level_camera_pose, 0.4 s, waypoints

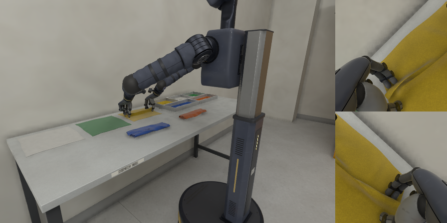R -137 396 1380, -1 100 0, -79 -1 61, 31, tips 15 23 124, 23 70 125, 6 69 125, -10 40 66, -21 39 60. L -279 396 1241, 0 100 0, 60 0 -80, 30, tips 15 -23 124, 24 -69 125, 7 -69 125, -10 -40 66, -21 -39 60. Base. Camera 1211, 0 29 96, 100 0 0
R466599595499600500421499561031t500500500i500500500m500500500r500500500l500500500 L430599560500600500560500420030t500500500i500500500m500500500r500500500l500500500 B500500500

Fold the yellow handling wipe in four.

R466600595499600501421499561018t500506500i500492500m500492500r500499500 L430600560499600501560501420017t501493500i500507500m500508500r500500499
